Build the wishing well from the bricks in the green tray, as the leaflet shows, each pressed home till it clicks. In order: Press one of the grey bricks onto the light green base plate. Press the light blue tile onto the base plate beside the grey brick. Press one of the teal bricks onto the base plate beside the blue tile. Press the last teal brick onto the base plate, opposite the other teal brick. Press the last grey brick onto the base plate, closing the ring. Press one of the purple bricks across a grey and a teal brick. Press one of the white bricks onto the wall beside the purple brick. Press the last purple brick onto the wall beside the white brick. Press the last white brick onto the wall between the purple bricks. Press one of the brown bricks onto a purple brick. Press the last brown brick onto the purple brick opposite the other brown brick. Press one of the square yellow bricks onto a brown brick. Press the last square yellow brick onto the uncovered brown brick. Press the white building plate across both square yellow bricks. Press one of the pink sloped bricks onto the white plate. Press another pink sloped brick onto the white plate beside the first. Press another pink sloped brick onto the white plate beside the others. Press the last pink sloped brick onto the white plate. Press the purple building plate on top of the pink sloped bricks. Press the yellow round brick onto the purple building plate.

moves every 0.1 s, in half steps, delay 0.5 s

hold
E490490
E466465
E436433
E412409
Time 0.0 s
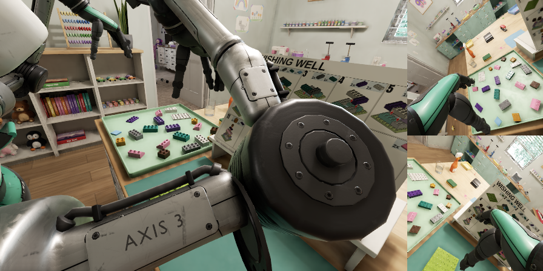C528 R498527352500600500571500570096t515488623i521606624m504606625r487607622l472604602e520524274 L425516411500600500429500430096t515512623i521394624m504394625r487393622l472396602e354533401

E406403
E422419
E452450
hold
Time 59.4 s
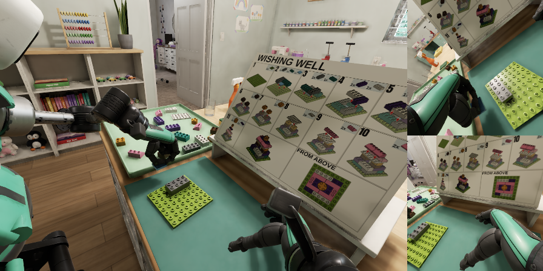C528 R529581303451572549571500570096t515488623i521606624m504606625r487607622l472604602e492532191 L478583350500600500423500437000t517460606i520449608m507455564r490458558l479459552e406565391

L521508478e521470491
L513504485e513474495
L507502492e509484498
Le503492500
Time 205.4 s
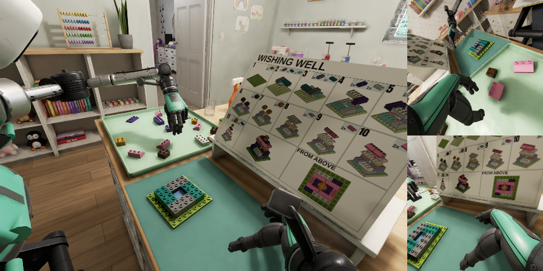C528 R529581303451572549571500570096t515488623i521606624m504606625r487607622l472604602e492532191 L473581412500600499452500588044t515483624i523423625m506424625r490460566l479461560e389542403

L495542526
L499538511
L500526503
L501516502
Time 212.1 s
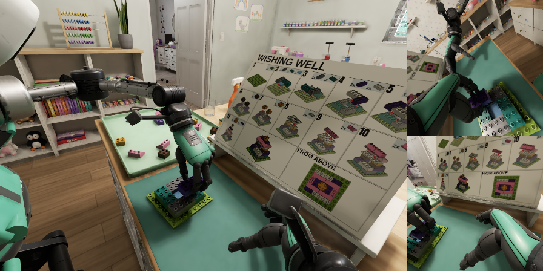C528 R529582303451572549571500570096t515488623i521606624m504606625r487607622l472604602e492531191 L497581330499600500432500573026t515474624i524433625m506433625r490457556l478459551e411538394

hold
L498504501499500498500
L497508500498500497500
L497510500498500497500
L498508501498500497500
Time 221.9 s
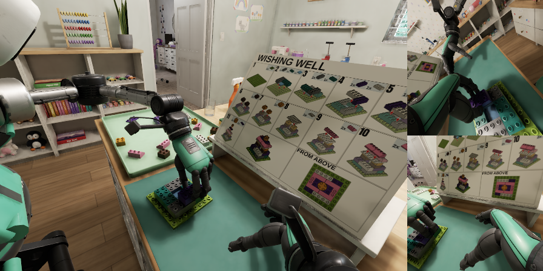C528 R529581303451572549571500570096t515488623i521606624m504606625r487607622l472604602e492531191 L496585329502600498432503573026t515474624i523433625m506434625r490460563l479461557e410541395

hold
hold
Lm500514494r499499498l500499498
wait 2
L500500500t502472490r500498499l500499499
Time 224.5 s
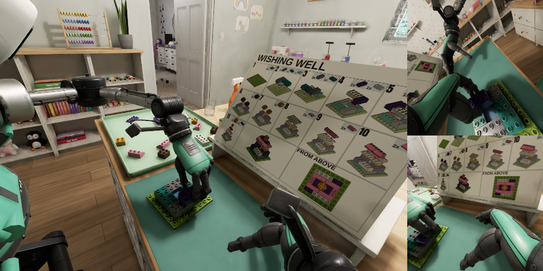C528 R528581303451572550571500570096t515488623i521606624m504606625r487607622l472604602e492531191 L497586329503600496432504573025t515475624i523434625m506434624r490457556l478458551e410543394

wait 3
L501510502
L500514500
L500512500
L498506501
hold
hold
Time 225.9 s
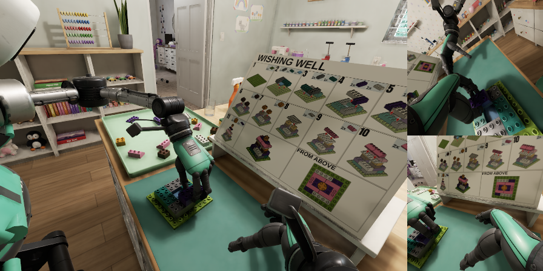C528 R529581303451572550571500570096t515488623i521606624m504606625r487607622l472604602e492531191 L497586329502600497432504573026t515475624i523434625m506434625r490457556l478458551e410543394

L498496501t500501500i500498500m500498500
L500490500t500502500i500497500m500498500
L500482500t500504500i500494500m500494500r500501504l500502503
L499478498t500503500
L500478500r500502507l501502506
L500482500l500500504
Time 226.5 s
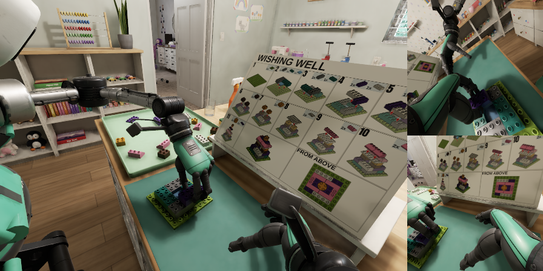C528 R529581303451572550571500570096t515488623i521606624m504606625r487607622l472604602e492531191 L497586329501600497432503574031t515478624i523431625m506432625r490457556l478458551e410543394

L500490500r500500504l501500502
Lr500500502l500500502
Li501500500r500500502
hold
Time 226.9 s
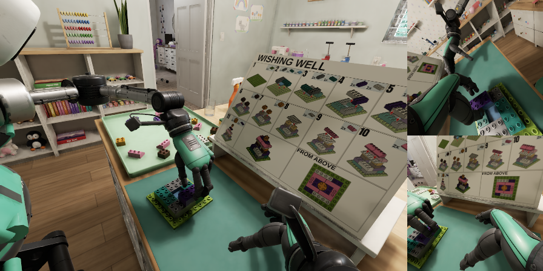C528 R529581303451572550571500570096t515488623i521606624m504606625r487607622l472604602e492531191 L497582329502600497432504574039t515481624i523426625m506426625r490458560l478460554e411541394

L498500501t500501500i500499500m500499500r500500502l500500501
L497498505500498500500i500499500r500501501l501501502
L495494509503494500500
L490488520504488502500
L485484530504482502500e477476513
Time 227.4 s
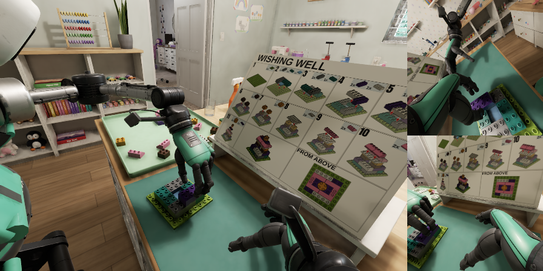C528 R529581303451572550571500570096t515488623i521606624m504606625r487607622l472604602e492531191 L497580329501600497432504574040t515481624i524426625m506426625r490459565l478460558e411541394

L482486542504476502500e465476517
L481490550503470500500e459482519
L482494555501466502500e456486519
L483500556501466502500e457490516
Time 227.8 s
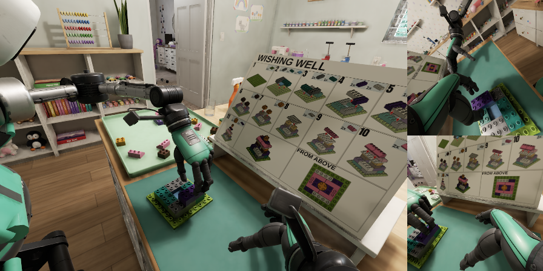C528 R529581303451572550571500570096t515488623i521606624m504606625r487607622l472604602e492531191 L496580331501600498430502572042t515482624i524425625m506425625r490460566l479461560e410540395

L486498557500466500500
L485500555500466500500
L485500555500466500500
L485498555500466500500
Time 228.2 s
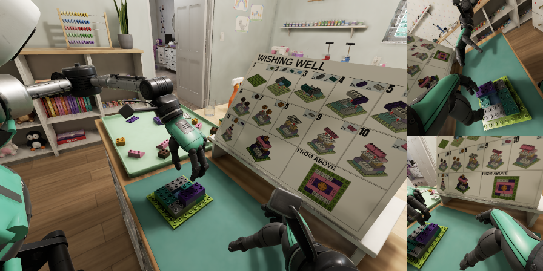C528 R528582303451572549571501570096t515488623i521606624m504606625r487607622l472604602e492532191 L492577342500600500416500554042t515482624i524425625m506425625r490460566l479461560e400535399

L485498555501466502500
L485500555501466502500
L485500555500468500500e468490505
L485498555500468500500
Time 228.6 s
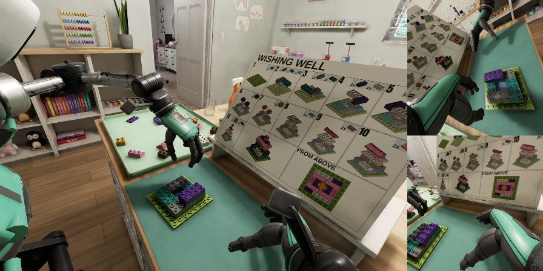C528 R529581303451572550571500570096t515488623i521606624m504606625r487607622l472604602e492531191 L488577354500600500405500530042t515482624i524425625m506425625r490460566l479461560e391534402

L485498555501466502500
L486500557501466502500
L493502559500466500500
L505504562500466500500
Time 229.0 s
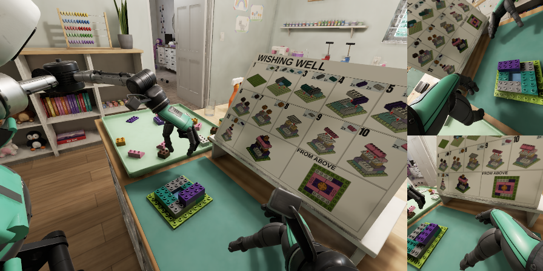C528 R529581303451572550571500570096t515488623i521606624m504606625r487607622l472604602e492531191 L486577364500600500400500509042t515482624i524425625m506425625r490460566l479461560e386534403

L527508567502468499500
L545512571503470500500
L557514572501468502500e551498493
L557516570500470500500e554498491
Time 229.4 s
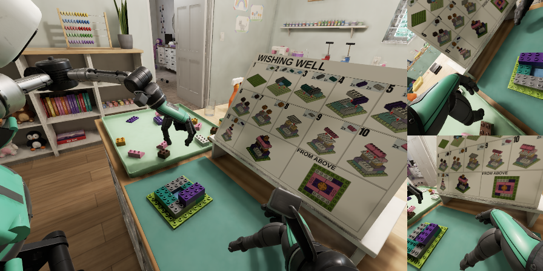C528 R529581303451572550571500570096t515488623i521606624m504606625r487607622l472604602e492532191 L483577378500600500402500480042t515482624i524425625m506425625r490460566l479461560e379532404

L550520560502476499500e548504490
L540524548502482499500e538510490
L530528532e529512492
L522530518
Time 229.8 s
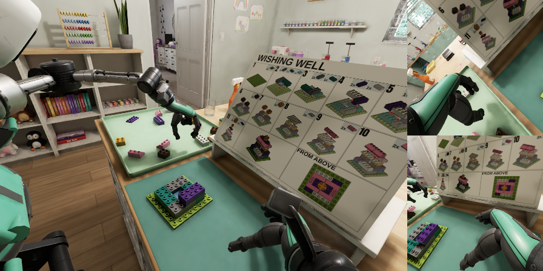C528 R529581303451572549571500570096t515488623i521606624m504606625r487607622l472604602e492532191 L489579391500600500408500461042t515482624i524425625m506425625r490460566l479461560e383533404

L513524510502500499500
L508514507
hold
hold
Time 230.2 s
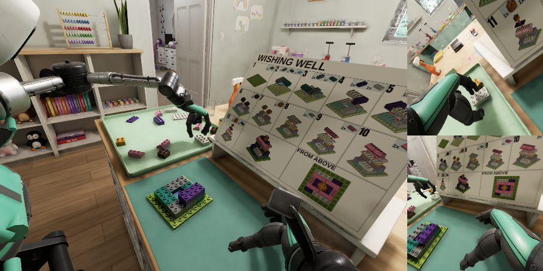C528 R529581303451572550571500570096t515488623i521606624m504606625r487607622l472604602e492531191 L500584404499600499416499446042t515482624i524425625m506425625r490460566l479461560e394535401

hold
hold
L500500497
L499502496
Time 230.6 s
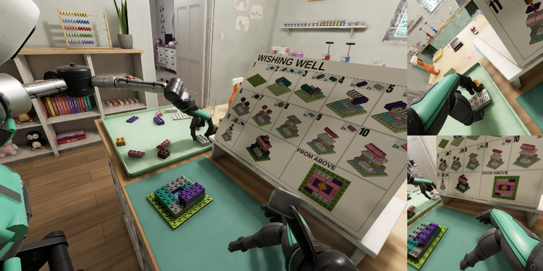C528 R529581303451572549571500570096t515488623i521606624m504606625r487607622l472604602e492531191 L502588406500600500416500446042t515482624i524425625m506425625r490460566l479461560e396536401

L495506494
L492508493
L491508492
L489510493
L491508495
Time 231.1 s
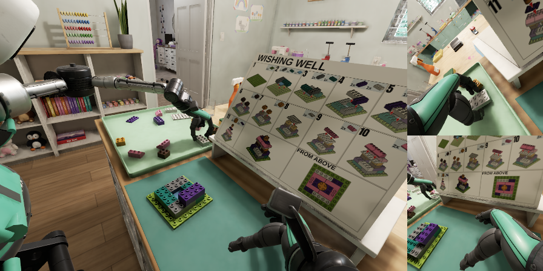C528 R529581303451572550571500570096t515488623i521606624m504606625r487607622l472604602e492531191 L502588405500600500416500446042t515482624i524425625m506425625r490460566l479461560e396536401

L491508495
L491506492
L491506492
L493504495
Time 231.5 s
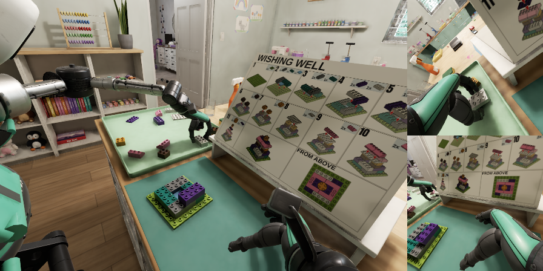C528 R529581303451572550571500570096t515488623i521606624m504606625r487607622l472604602e492531191 L500590404500600500416500446042t515482624i524425625m506425625r490460566l479461560e394537401

L496504498
hold
hold
hold
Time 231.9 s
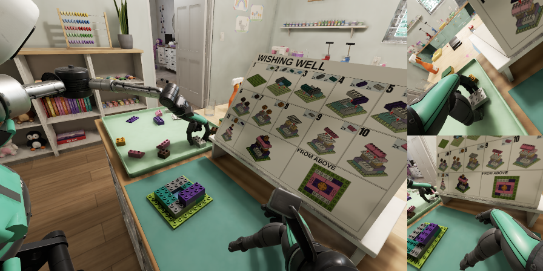C528 R529581303451572549571500570096t515488623i521606624m504606625r487607622l472604602e492531191 L498592402500600500416500446042t515482624i524425625m506425625r490460566l479461560e393538402

L502494503500494500500t500495500i500505500m500504500
L507492505500488500500
L505494503i500505500m500504500
Lt500496500i500505500m500504500
Li500505500m500504500
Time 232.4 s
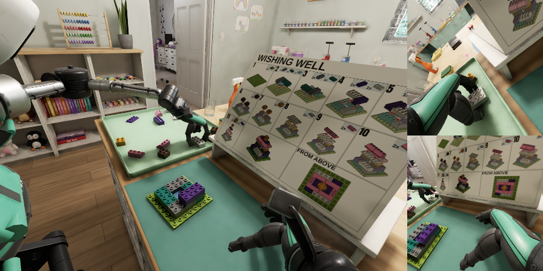C528 R529581303451572549571500570096t515488623i521606624m504606625r487607622l472604602e492531191 L498592402500600500416500446042t515482624i524425625m506425625r490460566l479461560e392538402

Lt500497500i500505500m500504500
Lt500501500i499500500m500504500
Lt501496499i499502499m500501499
Lt501490498i499504499m500502499r500499498l500500498
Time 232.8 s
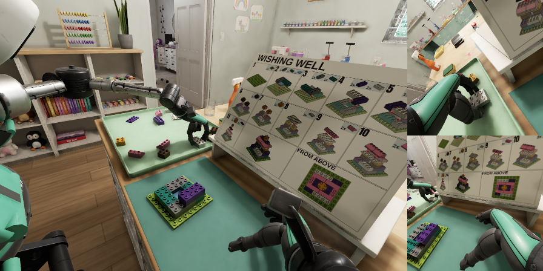C528 R529581303451572550571500570096t515488623i521606624m504606625r487607622l472604602e492531191 L499592403500600500419500441032t515477624i524430625m506429625r490460566l479461560e394538401

Lt501484496i500507498m500504498r500500497l500500497
Lt501486497m500505498l501500497
Li499508498m500506498r500500497l501500497
Lr500500497
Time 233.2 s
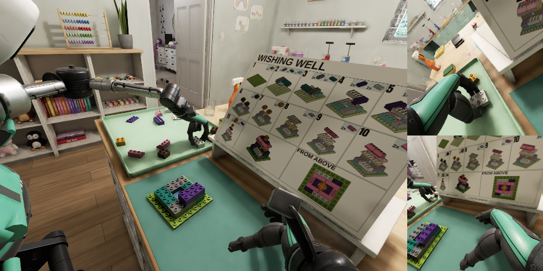C528 R529581303451572550571500570096t515488623i521606624m504606625r487607622l472604602e492531191 L499591403500600500419500441030t515477624i524432626m506433625r490460566l479461560e394538401

Ll500500497
Lr500500497
L500498500
Lr500499497l500499498
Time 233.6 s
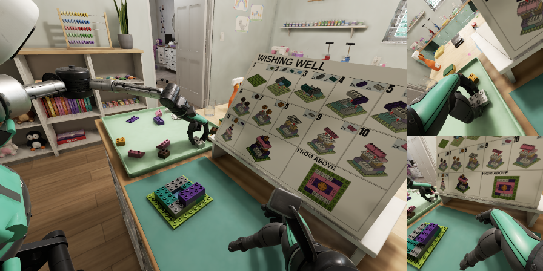C528 R529581303451572549571500570096t515488623i521606624m504606625r487607622l472604602e492531191 L499592403500600500419500441027t515475624i524433625m506432625r490460563l479461557e394538401

hold
hold
L500496500r499499499l500499499
L500490500
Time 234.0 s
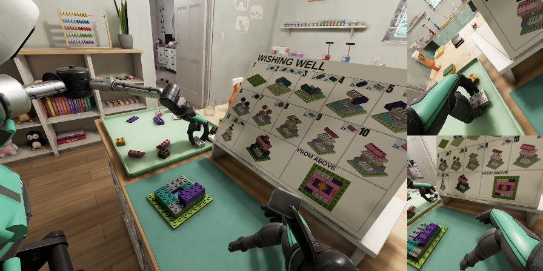C528 R529581303451572549571500570096t515488623i521606624m504606625r487607622l472604602e492531191 L499592403500600500419500441027t515475624i523433625m506432625r490460560l479461554e394538401

L500482500
L500478500t502487497r500499499l500499499
L500474500
L499474498e500482500
L499482498
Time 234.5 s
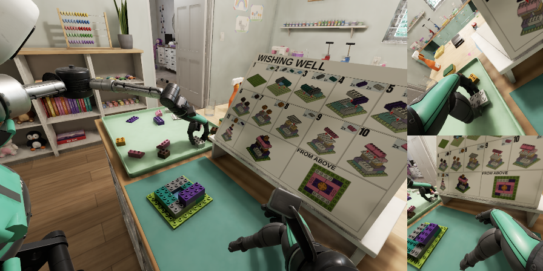C528 R529581303451572549571500570096t515488623i521606624m504606625r487607622l472604602e492531191 L499591403500600500419500441027t515475624i523433625m506432625r490459557l479460552e394538401

hold
hold
hold
L496494495t502479494i499511497m500509497r500499500
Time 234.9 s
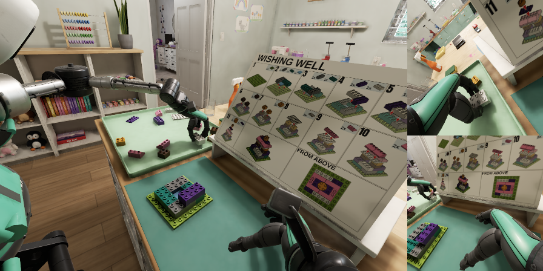C528 R529581303451572549571500570096t515488623i521606624m504606625r487607622l472604602e492531191 L499586403500600500419500442027t515475624i523433625m506433625r490458556l478459551e394535401

L491488489t502473492i498514496m499512496
L481476479t502473491
L471470467t503473491i498515496m499513496
L456470450500498500500m500513495
L447476435498496501500
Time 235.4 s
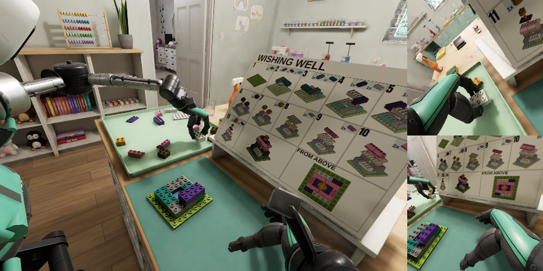C528 R529581303451572549571500570096t515488623i521606624m504606625r487607622l472604602e492531191 L499585403500600500419500441027t515475624i523433625m506433625r490458556l478459551e394534401

L446484428498494501500e477484503
L452492423498492501500
L476496414500490503500
L503498409500490503500
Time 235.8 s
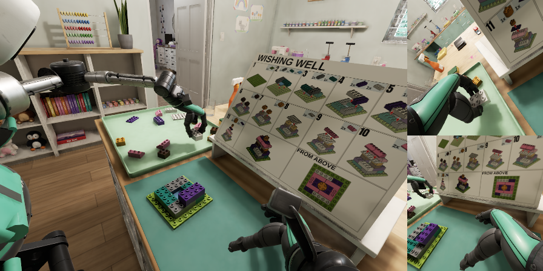C528 R529581303451572549571500570096t515488623i521606624m504606625r487607622l472604602e492531191 L495580398500600500419500441026t515474624i523433625m506433625r490457556l478459551e391533402

L519500404500490500500
L522504404500490500500e580488473
L522506404
L520506406498496501500
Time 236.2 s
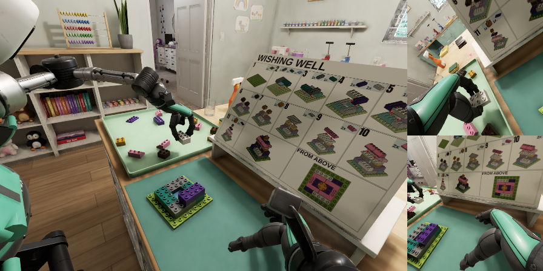C528 R529581303451572550571500570096t515488623i521606624m504606625r487607622l472604602e492531191 L483577381500600500422500437026t515474624i523433626m506433625r490457556l478459551e387530403

L519510417498498501500
L515510432
L511516453
L507520469e523502484
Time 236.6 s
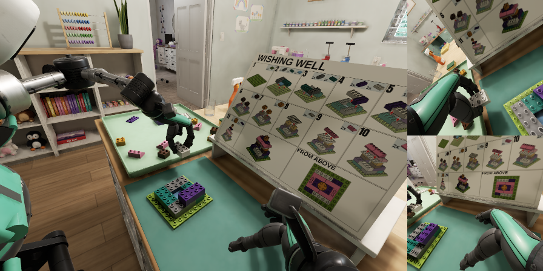C528 R529581303451572549571500570096t515488623i521606624m504606625r487607622l472604602e492531191 L487577361500600500427500432026t515474624i523433626m506433625r490457556l478459551e404528397

L503518485
L501512494
hold
L499502498
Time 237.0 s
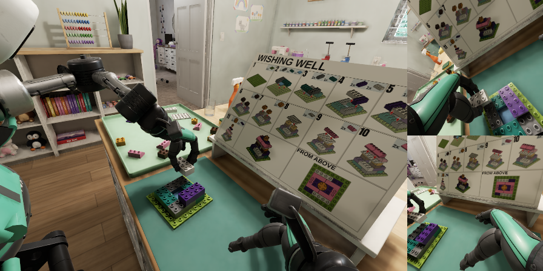C528 R529582303451572549571500570096t515488623i521606624m504606625r487607622l472604602e492531191 L491579345500600500428500431026t515474624i523433626m506433625r490457556l478459551e416530391

hold
hold
hold
L500502500499500498500
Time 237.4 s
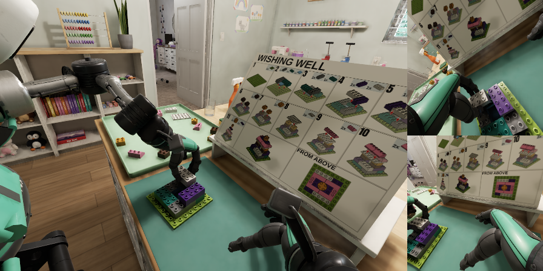C528 R529581303451572549571500570096t515488623i521606624m504606625r487607622l472604602e492531191 L492583342500600500428500431026t515474624i523433626m506433625r490457556l478459551e417530390

L502504499499498496500
L500506497499498496500
L500506497
L500504497499500498500
L502504499
L500504500
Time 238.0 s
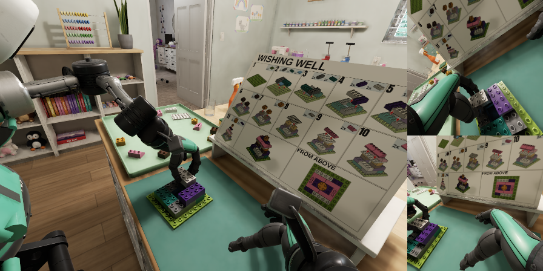C528 R529581303451572550571500570096t515488623i521606624m504606625r487607622l472604602e492531191 L492583341500600499428500431026t515474624i523433626m506433625r490457556l478459551e417530390

L498504501
L498504501
L500506500
L500500500
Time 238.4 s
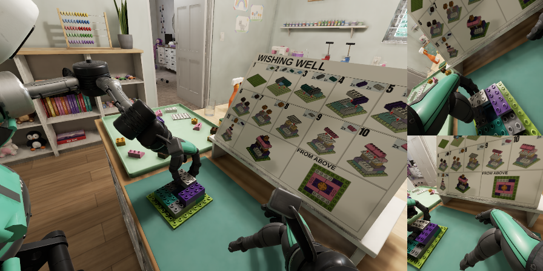C528 R529581303451572550571500570096t515488623i521606624m504606625r487607622l472604602e492531191 L492585341502600499428501430026t515474624i523433626m506433625r490457556l478459551e417531390

hold
hold
hold
hold
hold
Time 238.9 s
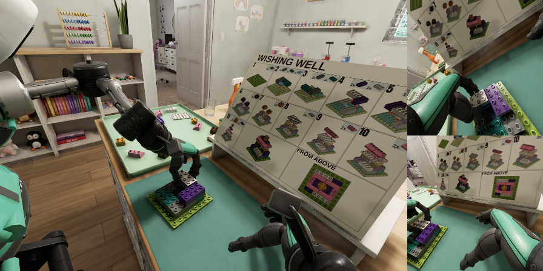C528 R529581303451572550571500570096t515488623i521606624m504606625r487607622l472604602e492531191 L492585341503600499428501430026t515474624i523433626m506433625r490457556l478459551e417532390

L497500500498500497500
L497500500496500495500
hold
Lt501473490
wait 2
L500502500
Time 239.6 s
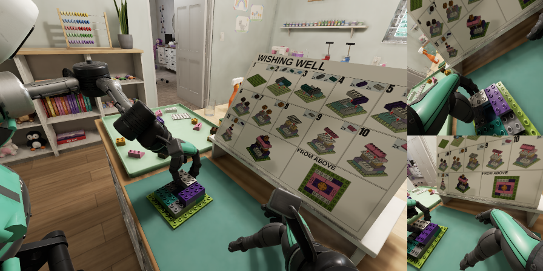C528 R529581303451572550571500570096t515488623i521606624m504606625r487607622l472604602e492531191 L492585341504600497428501430026t515474624i523433626m506433625r490457556l478459551e417532390

L500508500
L500514500
L498518501
L498522501
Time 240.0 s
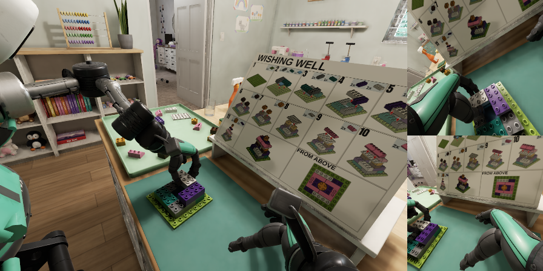C528 R529581303451572550571500570096t515488623i521606624m504606625r487607622l472604602e492531191 L492585341504600497428501430026t515474624i523433626m506433625r490457556l478459551e416532391

L498526501
L498528501t503473491
L498526501
L497526500
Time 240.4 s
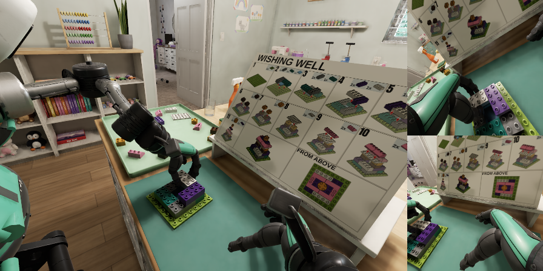C528 R528581303451572550571500570096t515488623i521606624m504606625r487607622l472604602e492531191 L492586341505600497428502430025t515474624i523434626m506434624r490457556l478459551e416533390

L498528501
L498530501
hold
hold
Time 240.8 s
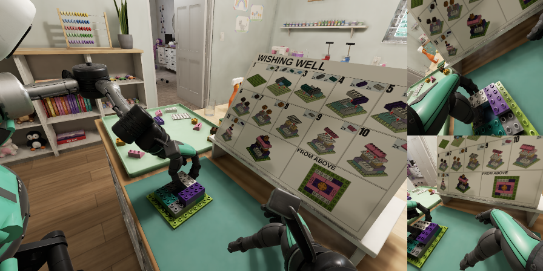C528 R528581303451572550571500570096t515488623i521606624m504606625r487607622l472604602e492531191 L492587341506600497429502430025t515474624i523434625m506434624r490457556l478459551e416533391

hold
L501508502498500501500
L500510500
L499508498
L497502500
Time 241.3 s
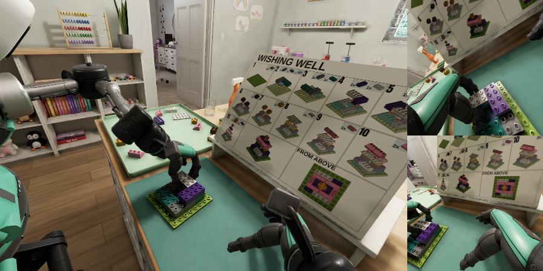C528 R528581302451572550571500570096t515488623i521606624m504606625r487607622l472604602e492531191 L492587341506600497428502430025t515475624i523434625m506434623r490457556l478459551e416534391

hold
L499502498501500502500
hold
hold
Lt502479494i499511497m500509497
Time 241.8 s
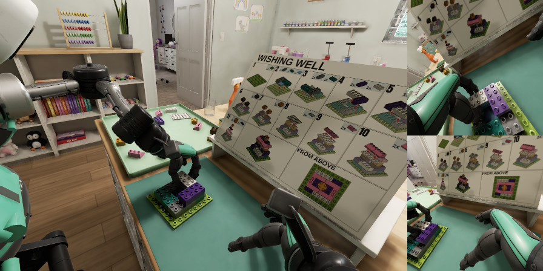C528 R528581303451572550571500570096t515488623i521606624m504606625r487607622l472604602e492531191 L492587341506600496429502430026t515475624i523434625m506434624r490457556l478459551e416534391

L500500500t501493499i500504499m500503499
Lt500501500i500499500m500499500
L499496498t500501500
L499492498t500501500i500498500m500498500
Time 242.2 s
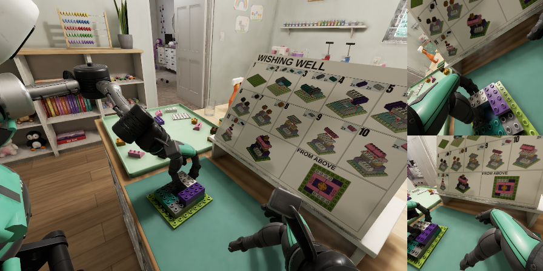C528 R529581303451572550571500570096t515488623i521606624m504606625r487607622l472604602e492531191 L492587341505600497429502430027t515476624i524433626m507433624r490457556l478459551e417534391

L500486500t500502500i500498500m500498500
L500482500t500505500i500493500m500494500r500501501l500501501
L500478500t500505500i500493500r500502504l501503503
L500480500t500503500r500501504l500501504
L500484500m500498501r500502504l500501503
L498490501r500501505l500499504
Lr500501505
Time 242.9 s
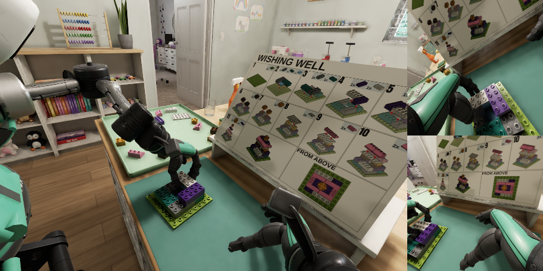C528 R529581303451572550571500570096t515488623i521606624m504606625r487607622l472604602e492531191 L492585341505600497429502430032t515478624i524431626m507431624r490457556l478459551e416533391

Lr500499503l500500503
Lr500500502
Lt500501501m500499500l501501502
L498492501
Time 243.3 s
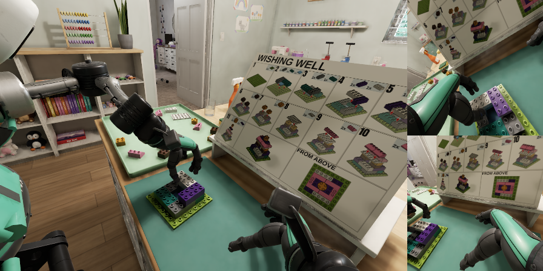C528 R529581303451572550571500570096t515488623i521606624m504606625r487607622l472604602e492531191 L492581341505600497429502430042t515482624i524424626m507425625r490459561l478460555e416531391

L497484505t500501500
L492478519
L487478535500502500500e468486520
L477488561e443492532
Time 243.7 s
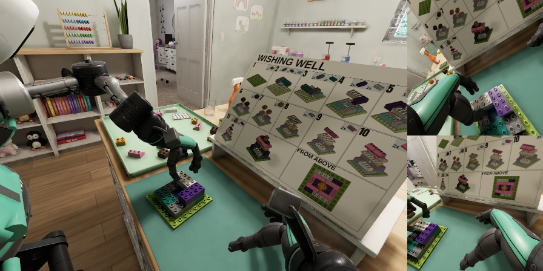C528 R529581303451572550571500570096t515488623i521606624m504606625r487607622l472604602e492531191 L492581341505600497429502430042t515482624i524424626m507425625r490460566l478461558e416531391

L467500581500504503500e422502540
L463502592e411506539
L463504592501504502500e411508532
L465502591501504502500e411508526
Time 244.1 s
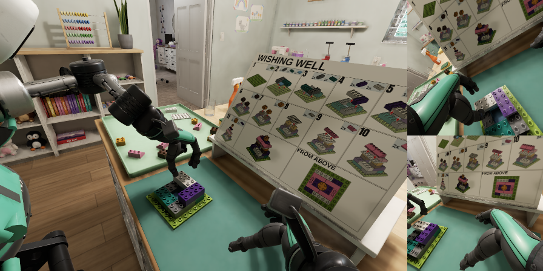C528 R529581303451572550571500570096t515488623i521606624m504606625r487607622l472604602e492531191 L490577345505600497428502431044t515483624i524424626m507424625r490460566l479461559e412529393

L462506591501504502500e414508519
L463506592501504502500e416510512
L466502593501504502500e421508506
L466502593501504502500e426506502
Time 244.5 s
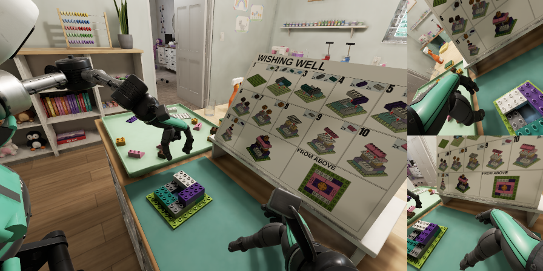C528 R529581303451572550571500570096t515488623i521606624m504606625r487607622l472604602e492531191 L483577364504600497426501432044t515483624i524424626m507424625r490460566l479461559e395530401

L463504592501504502500e432508500
L464502594501504502500e436508496
L463502592501504502500e442506494
L463502592502504499500e447502491
